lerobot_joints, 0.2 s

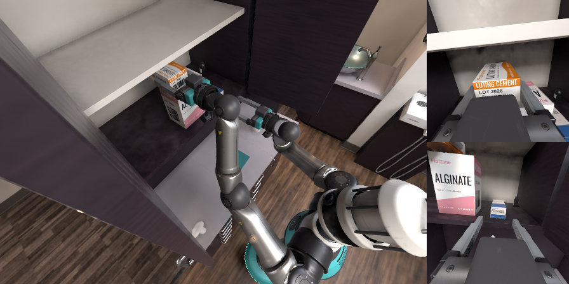R joints 68 23 -18 130 13 -102 28, 485 -166 726, 100 -1 0, -1 -100 0, 68. L joints 109 -11 -20 51 -1 -73 23, 612 6 909, 100 -3 0, -3 -100 -1, 69. Torso joints 561. Camera 171 285 1254, 41 -41 -82, -77 -64 -7
{"right_j1.pos": 68.3, "right_j2.pos": 23.0, "right_j3.pos": -17.5, "right_j4.pos": 130.0, "right_j5.pos": 13.5, "right_j6.pos": -101.8, "right_j7.pos": 28.2, "right_grip.pos": 85, "left_j1.pos": 109.4, "left_j2.pos": -10.8, "left_j3.pos": -20.4, "left_j4.pos": 51.2, "left_j5.pos": -1.2, "left_j6.pos": -72.6, "left_j7.pos": 22.5, "left_grip.pos": 86, "t1.pos": 560.6}

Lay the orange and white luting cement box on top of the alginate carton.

{"right_j1.pos": 68.3, "right_j2.pos": 22.9, "right_j3.pos": -17.6, "right_j4.pos": 130.0, "right_j5.pos": 13.5, "right_j6.pos": -101.8, "right_j7.pos": 28.2, "right_grip.pos": 85, "left_j1.pos": 111.1, "left_j2.pos": -14.9, "left_j3.pos": -21.8, "left_j4.pos": 46.4, "left_j5.pos": -3.9, "left_j6.pos": -70.6, "left_j7.pos": 26.3, "left_grip.pos": 75, "t1.pos": 560.6}
